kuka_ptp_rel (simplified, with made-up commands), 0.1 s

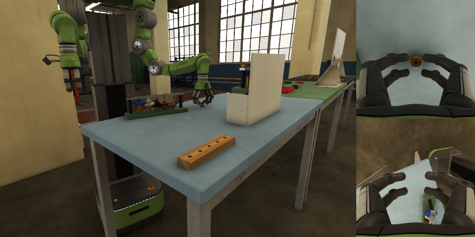R joints 12 -36 87 63 117 152 -68, 422 -267 1021, 0 1 -100, -99 12 0, 35, tips 18 -26 130, 18 25 131, -18 25 131, -18 -25 131. L joints 33 -14 42 75 135 127 11, 394 401 874, 0 0 -100, 0 100 0, 25, tips 18 21 130, 18 -20 130, -18 -20 130, -18 20 130. Torso joints 808. Base. Camera 1320 -308 1118, -83 48 -27, 51 86 -3

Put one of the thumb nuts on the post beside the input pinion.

R: GRIP(35.1)
L: PTP_REL {A1 0.02, A2 0.26, A3 -0.66, A4 -0.17, A5 0.57, A6 -0.93, A7 0.55}
L: GRIP(23.2)
L: SET_thumb({thumb_x 0.0, thumb_y 0.0, thumb_z 1.0})
